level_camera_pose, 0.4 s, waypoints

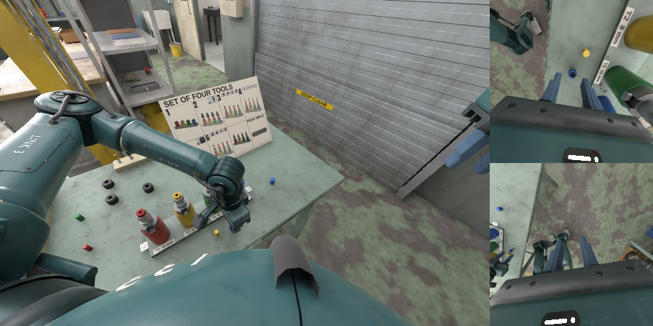R 391 216 209, 0 100 0, 95 -1 -32, 31. L -36 472 221, 0 100 0, -56 0 83, 38. Base. Head 12 46. Camera 1320, 0 72 70, 100 0 0
R598554302500600500595499468031 L491618305500600500444500583038 B500500500 E500500

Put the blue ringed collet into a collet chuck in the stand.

L490626306500600500444500583038
